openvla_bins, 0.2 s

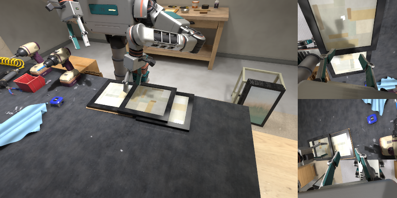R -342 -278 768, 22 91 36, -91 5 42, 57. L -88 -70 803, -16 75 64, -58 46 -68, 90. Camera 570, -5 -74 -67

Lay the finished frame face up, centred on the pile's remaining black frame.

125 125 128 129 128 129 101 112 126 133 139 112 109 160
